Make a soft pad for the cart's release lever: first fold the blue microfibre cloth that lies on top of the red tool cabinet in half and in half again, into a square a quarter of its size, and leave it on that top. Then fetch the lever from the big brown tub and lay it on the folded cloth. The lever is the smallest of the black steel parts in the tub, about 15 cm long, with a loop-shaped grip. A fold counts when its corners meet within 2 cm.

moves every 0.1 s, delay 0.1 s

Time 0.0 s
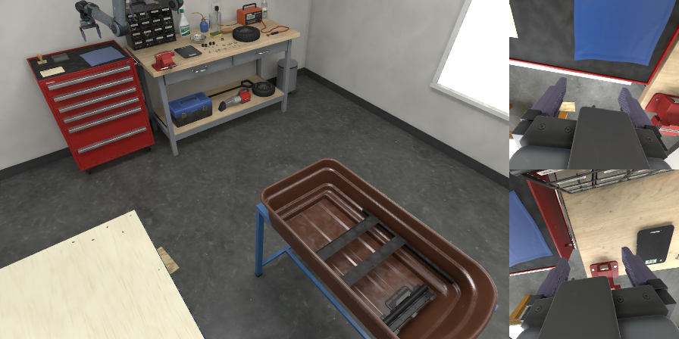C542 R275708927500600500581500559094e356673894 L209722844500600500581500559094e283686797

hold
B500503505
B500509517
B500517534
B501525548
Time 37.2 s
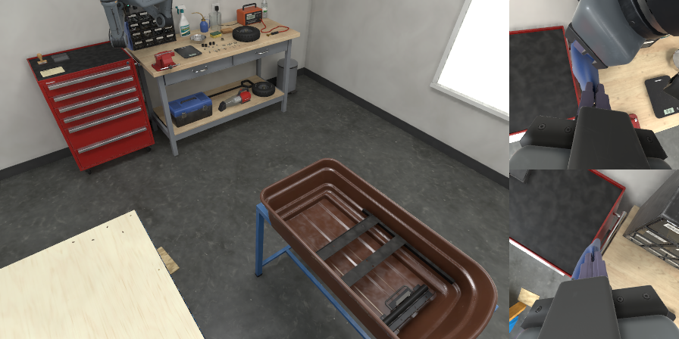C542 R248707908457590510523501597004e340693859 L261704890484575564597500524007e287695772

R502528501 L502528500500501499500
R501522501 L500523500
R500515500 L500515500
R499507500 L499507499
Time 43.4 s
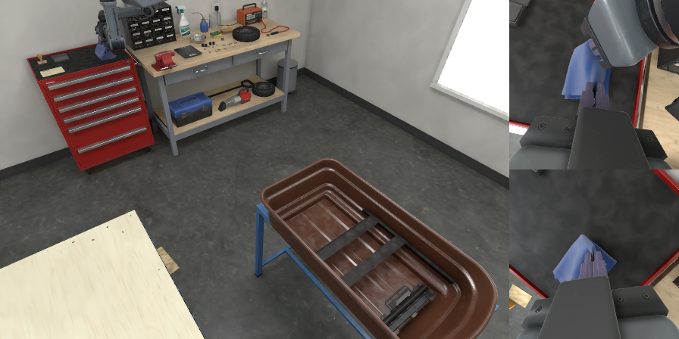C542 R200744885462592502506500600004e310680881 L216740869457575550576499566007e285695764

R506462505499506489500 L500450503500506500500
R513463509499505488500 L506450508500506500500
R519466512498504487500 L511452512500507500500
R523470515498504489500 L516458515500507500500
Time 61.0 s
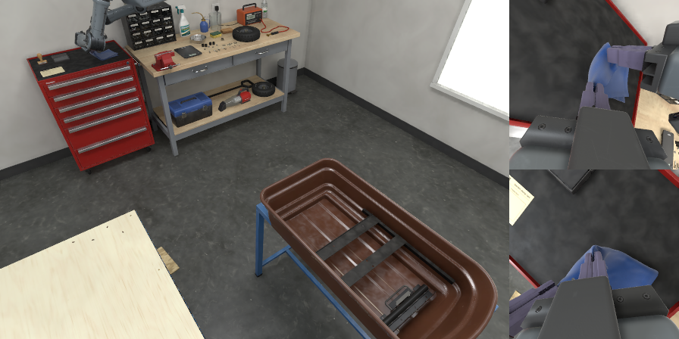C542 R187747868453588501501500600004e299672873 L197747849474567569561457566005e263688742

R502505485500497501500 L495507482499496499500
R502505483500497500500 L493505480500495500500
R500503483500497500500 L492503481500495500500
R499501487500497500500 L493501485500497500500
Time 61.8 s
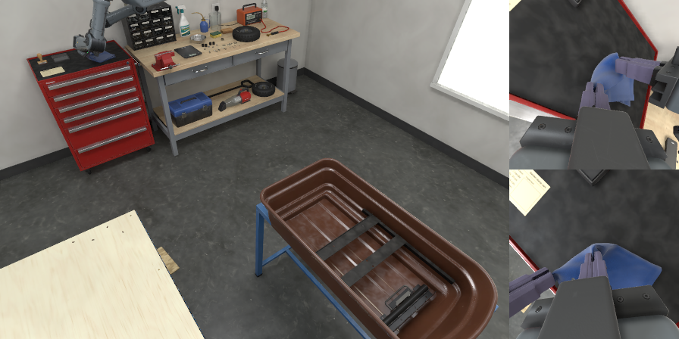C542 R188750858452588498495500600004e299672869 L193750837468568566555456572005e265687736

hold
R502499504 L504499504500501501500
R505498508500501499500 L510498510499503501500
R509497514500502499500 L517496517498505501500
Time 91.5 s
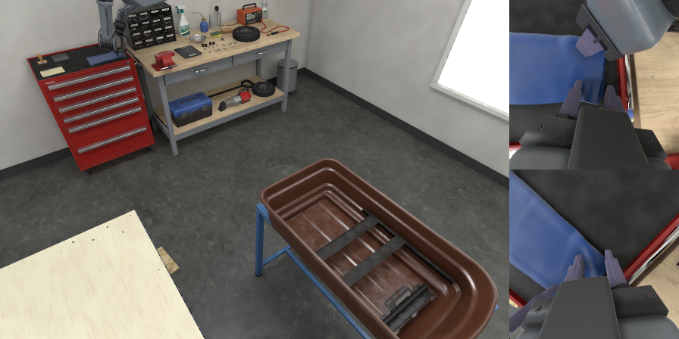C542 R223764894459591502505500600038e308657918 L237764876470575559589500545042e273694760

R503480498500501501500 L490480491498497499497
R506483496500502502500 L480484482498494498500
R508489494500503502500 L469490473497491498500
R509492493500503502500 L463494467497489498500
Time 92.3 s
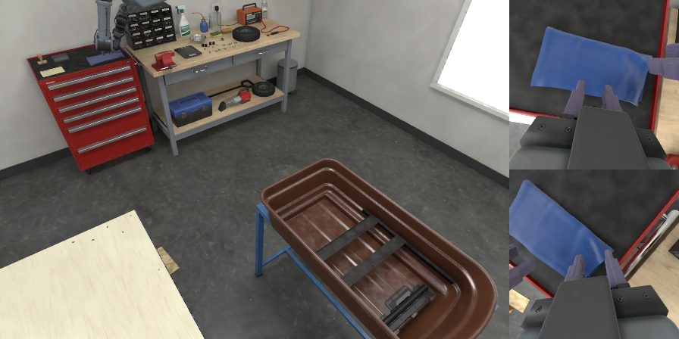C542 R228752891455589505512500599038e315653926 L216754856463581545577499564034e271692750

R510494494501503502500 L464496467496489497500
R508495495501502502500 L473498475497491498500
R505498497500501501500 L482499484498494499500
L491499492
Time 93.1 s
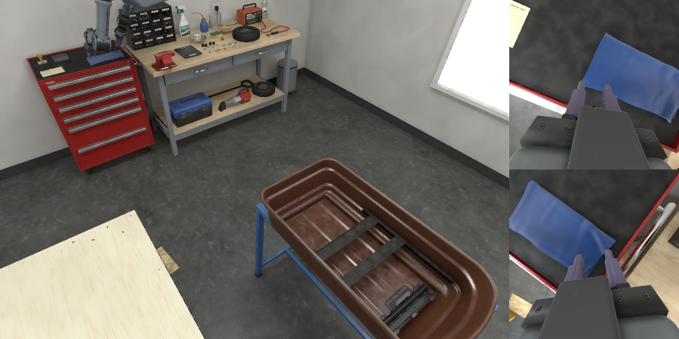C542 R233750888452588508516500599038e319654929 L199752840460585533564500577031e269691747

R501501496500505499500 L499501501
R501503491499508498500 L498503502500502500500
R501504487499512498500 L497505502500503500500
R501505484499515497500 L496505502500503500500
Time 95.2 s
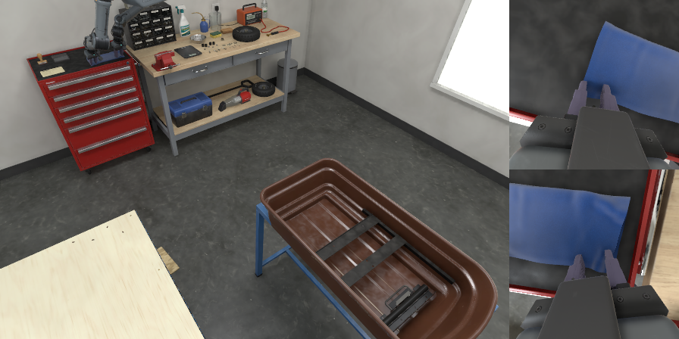C542 R234765873469592524560500580038e311670905 L195766842463585537571500570027e265691753

hold
hold
hold
hold
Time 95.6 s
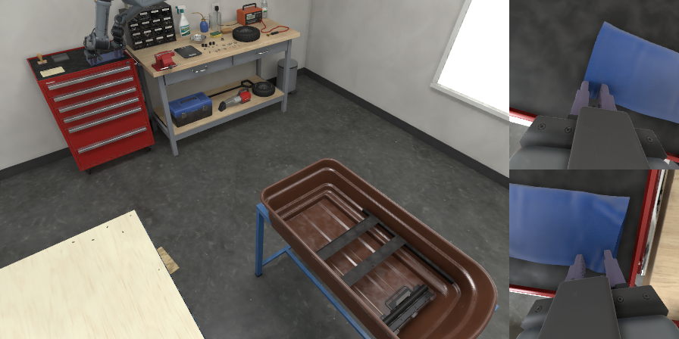C542 R234765874469592524560500580036e311670905 L195766842463585537571500570025e265691753

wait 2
L500501500
L500502500
L500503500
L501504500
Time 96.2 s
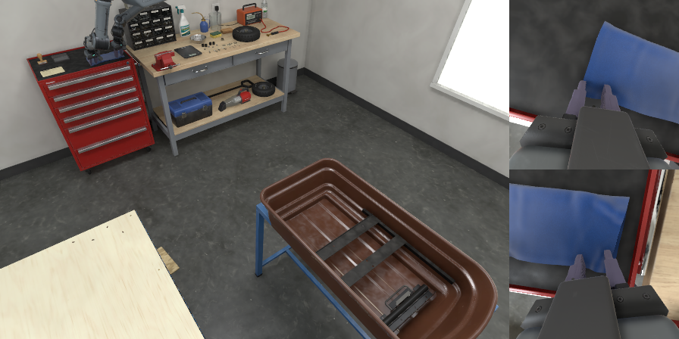C542 R234765873469592524560500580036e311670905 L195767842463585537571500570030e265691753

hold
L501503499
hold
R501500500
hold
R501501500500500500490
R500501500500500500490
R500501500500500500490 L501504499
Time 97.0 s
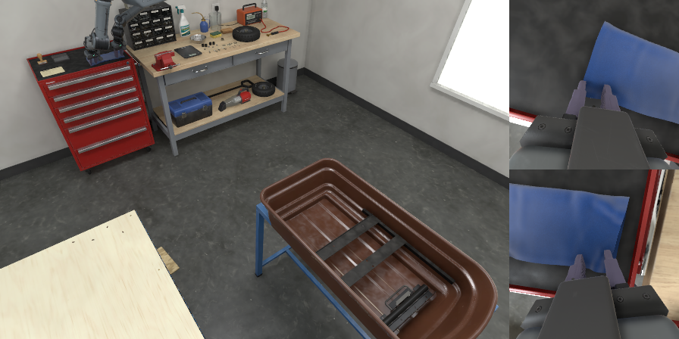C542 R235765874469592524560500580036e311670905 L195767842463585537571500570030e265691753

hold
hold
R501500500500500500490 L501503499
R501500500500500500490
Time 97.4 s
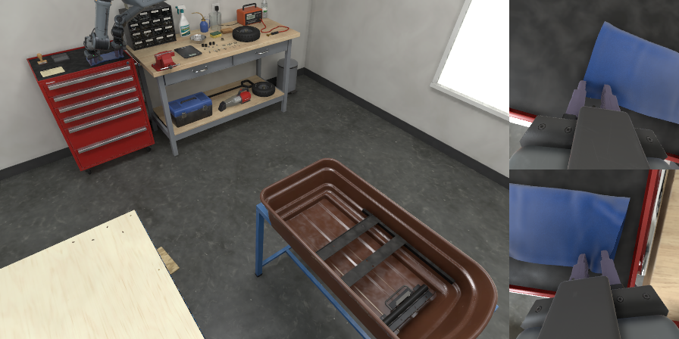C542 R234766874469592524560500580019e311670905 L195767842463585537571500570030e265691753

R501501500500500500497
Re497498501
R500500499
hold
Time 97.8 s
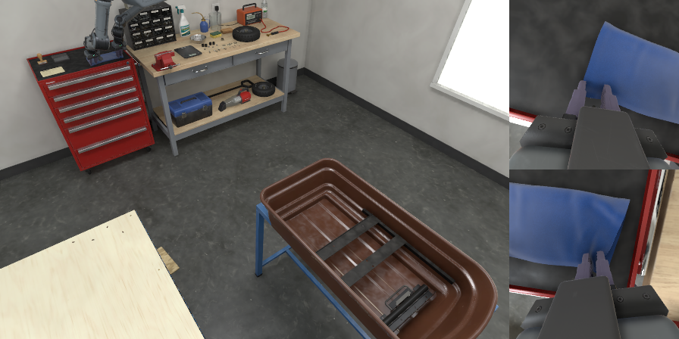C542 R235766874469592524560500580013e311670906 L195767842463585537571500570030e265691753

R500500500500500500497
hold
hold
R501500500500500500495
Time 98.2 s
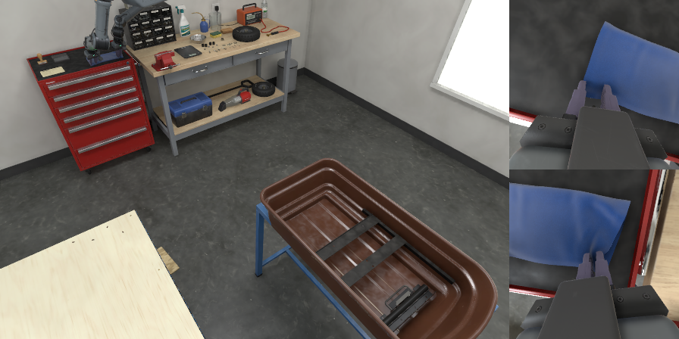C542 R234766873469592524560500580010e310669905 L195767842463585537571500570030e265691753

R501500500500500500495
hold
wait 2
R500500500500500500490
hold
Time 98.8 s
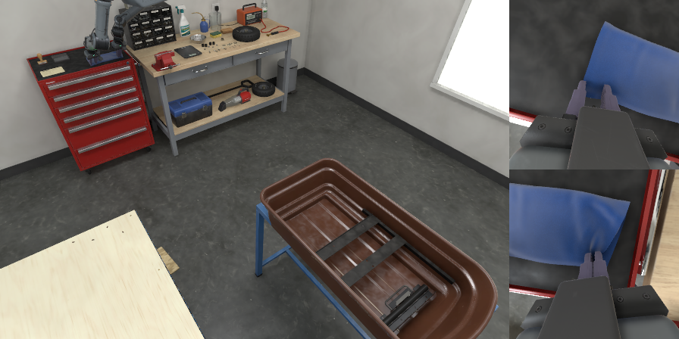C542 R235766873469592524560500580005e310669906 L195767842463585537571500570030e265691753

hold
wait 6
L501503500499500500495
L502504500
L503503501500500500490
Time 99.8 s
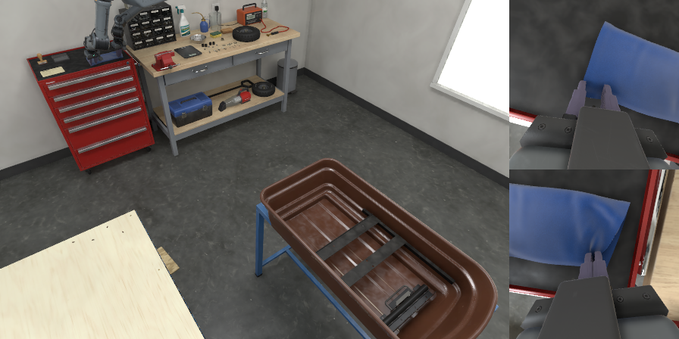C542 R234766873469592524560500580005e310669906 L195767842463585537571500570030e265691753

L504503502500500499490
L503504502499500499490
L504504502499500500490
L503504501500500500495
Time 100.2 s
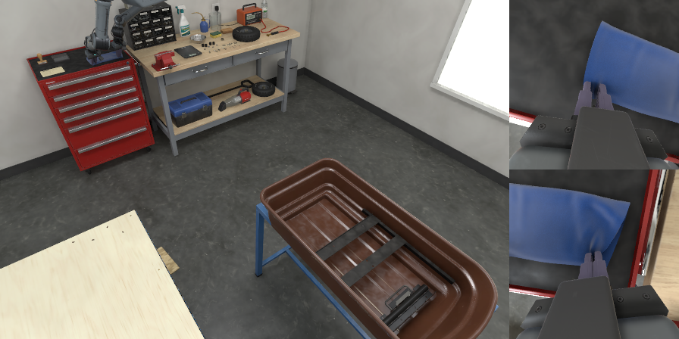C542 R234765873469592524560500580005e310669906 L196767844463585537571500570010e265691753

L503504500500500500495
L502504499
hold
hold
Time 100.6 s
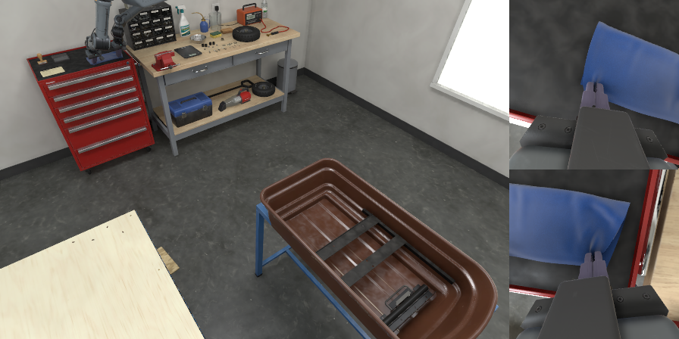C542 R234765873469592524560500580005e310669906 L196767844463585537571500571004e266691753

L502504500500500499490
hold
hold
R501498501 L501500500499501500500
R501495501 L500495502
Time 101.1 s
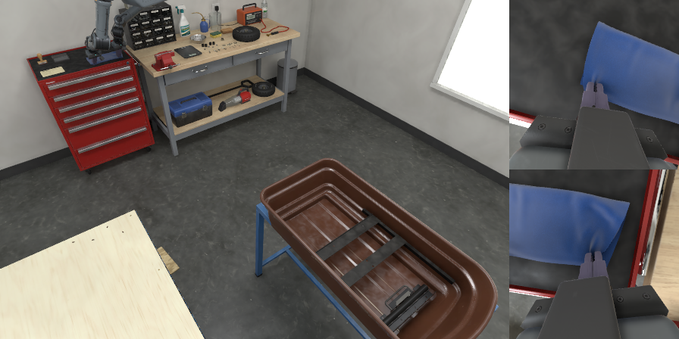C542 R234765873469592524560500580005e310669906 L196767844463585537571500571004e266691754

R499492502 L497488504
R497490502 L494483507
R497489503 L491482510
R497490504 L490483512
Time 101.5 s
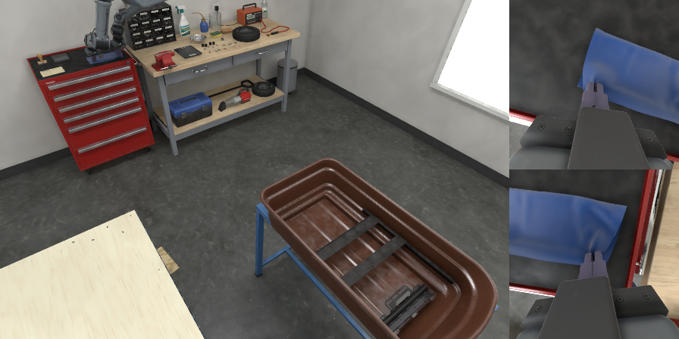C542 R234762874469592524560500580005e311669907 L195762846463585537571500570003e265691754

R497493505 L492487511
R499496504 L493491509
R500498501 L496496504
hold
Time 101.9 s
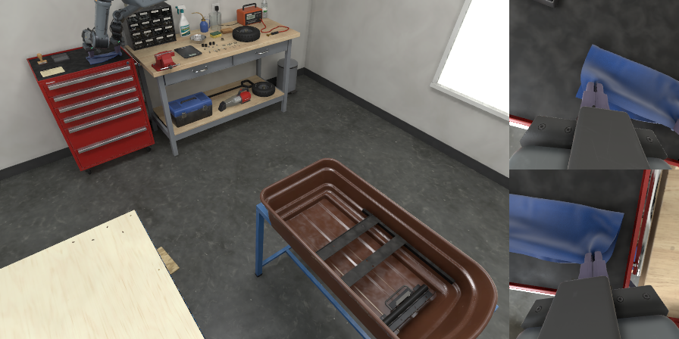C542 R233759876469592524560500580005e311668908 L192756851463585537571500570003e262690758

R500500500
hold
R501501501500500499500 L500500501
R502503499503500497500 L500500502500501500500
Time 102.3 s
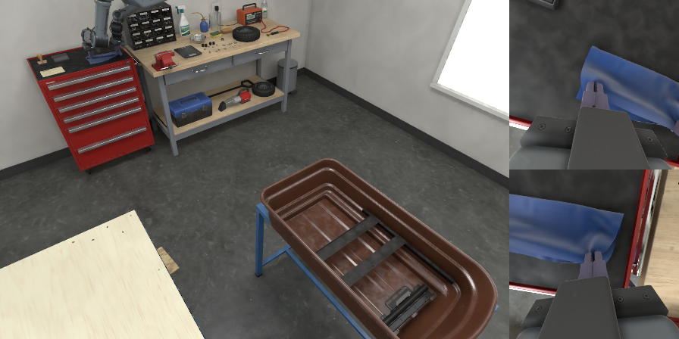C542 R233759876469592524560500580005e311668908 L191756851463585537571500570003e262690759

R503505498506500495500 L501501503500502500500
R504507497508499493500 L501502504500503500500
R506509498508499493500 L502502505500504500500
R504510498502500498500e496500493 L501502505500504500500
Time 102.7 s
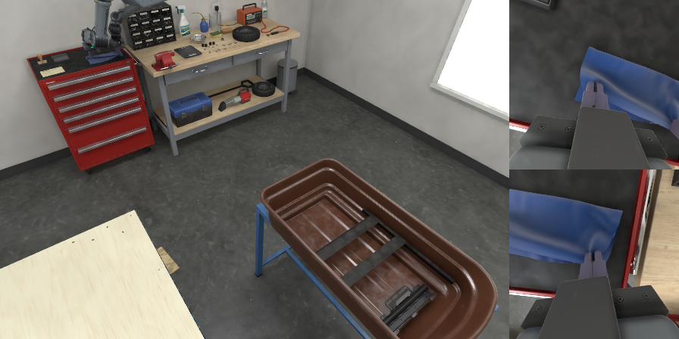C542 R234761875475592530559490580005e308669902 L192756852465586538573500568003e262690760

R502510498495500504500e505498510 L499503503500503500500
R501509499492500506500e511498517 L498503503501503500500
R501507498492500506500e511499516
R501504498495500504500 L498501500500501500500
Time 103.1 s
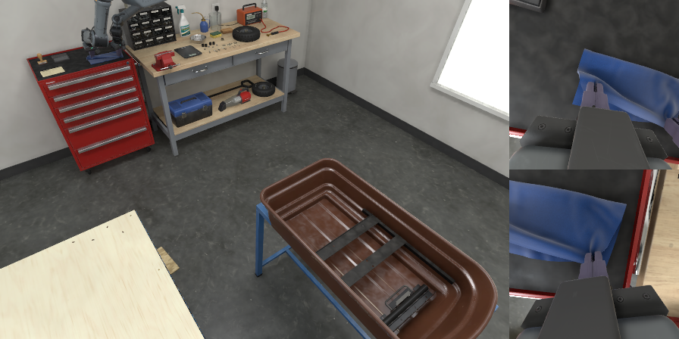C542 R235765874472592527560494580005e309669904 L192758854467585540577500564003e261690761

L499500500
hold
hold
R501501501500500500513
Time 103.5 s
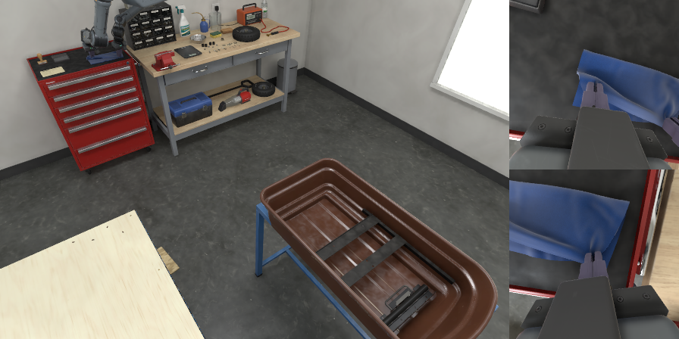C542 R235766874469592523560500580005e310669906 L191758854467585541577499563003e260690761

R503501503500500500527
R504501504
R505501505
R505501505
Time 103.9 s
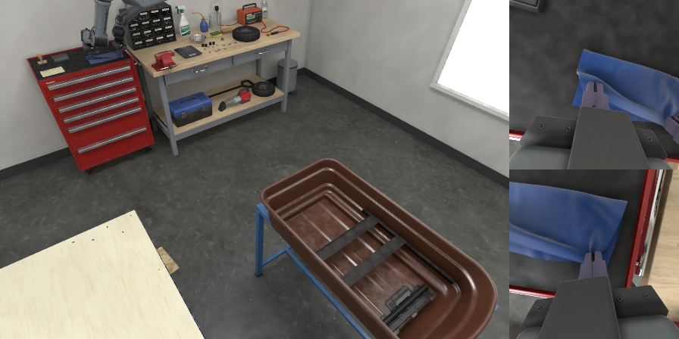C542 R236766875469592523560500580006e311669907 L192758854468585541578499563003e260690761

R503500504
R501499502
R501499502
R500494501
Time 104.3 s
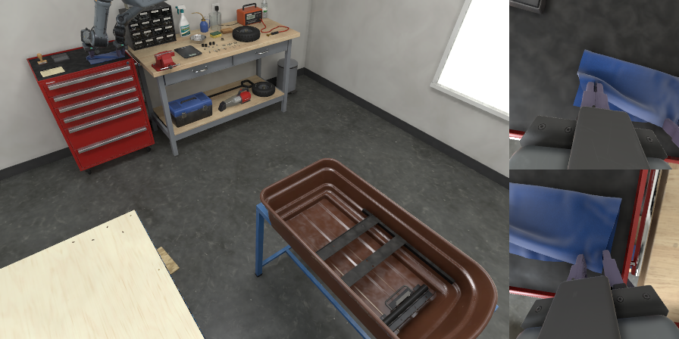C542 R237766877469592523560500580032e312669909 L191758854467585540577500563003e260690761

R500488500
R500482499
R501479499
R500486500
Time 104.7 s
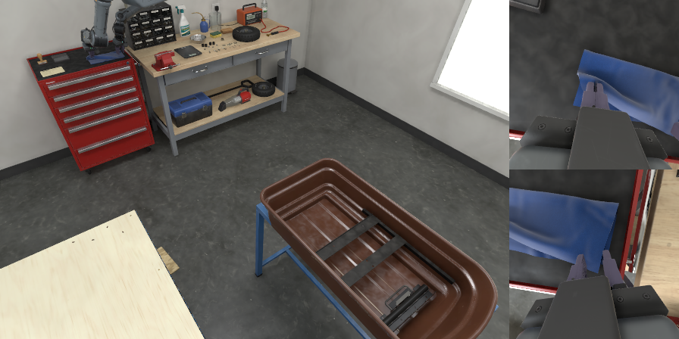C542 R237760876469592523560500580032e313668910 L191758854467585541577500563003e260690761

R500496500e498497501
hold
hold
R500502497501504501500 L500502499
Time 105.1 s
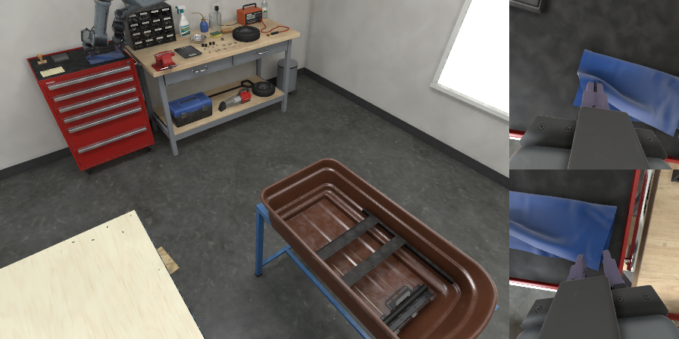C542 R237757877469592523560500580032e313667911 L191758854467585540577500563003e260690761

R500504495502509502500 L500504497
R501505493503512503500 L499505495500501500500
R501505494504515504500 L499506495
R501505493505516504500 L499506495500501501500
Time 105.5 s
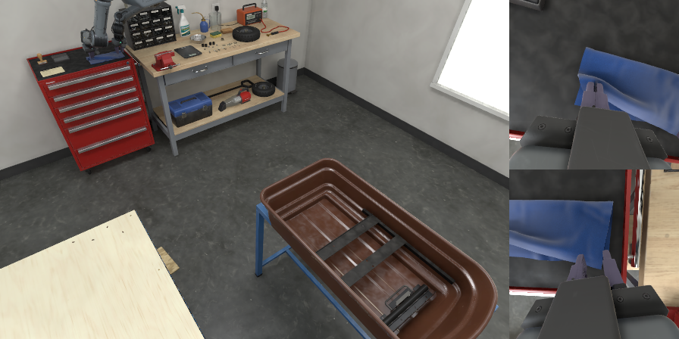C542 R238759874470590531571500570032e313670907 L191759853467585541578500563003e260690760

R501505493505515504500 L499506494
R500505494504513503500 L499506495500501500500
R500504496503510502500 L499504497
R500501498502506502500
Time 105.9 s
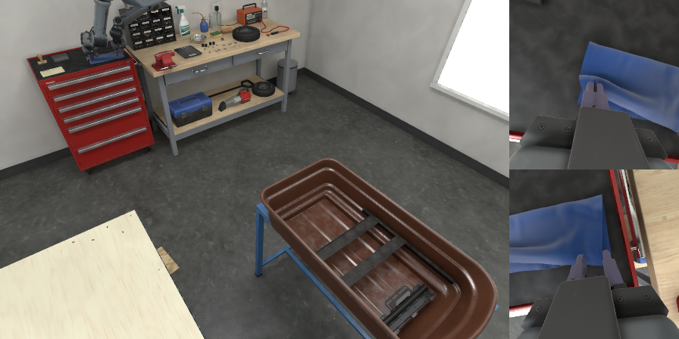C542 R238761872473586543585500553032e312675898 L191762850467585541578500562003e260689759

hold
R500500500
hold
hold
hold
